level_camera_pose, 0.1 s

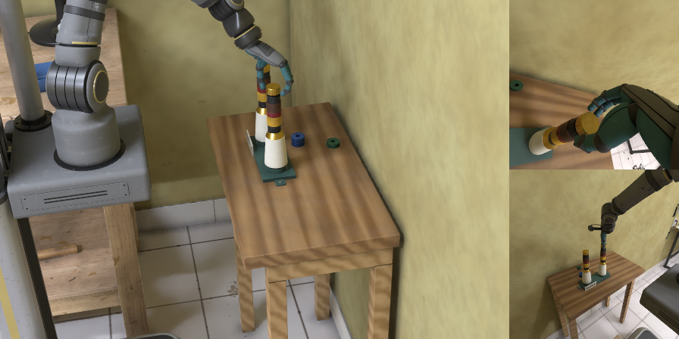R 2 901 1682, -1 100 -1, 87 0 -49, 41, tips 13 12 105, 20 66 106, 5 66 105. Base. Camera 1129, -2 55 83, 100 5 0
R501725671499600499587500451041t500500500i500500500m500500500 B500500500

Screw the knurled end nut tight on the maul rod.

R500725671499600500600501497042m500501500
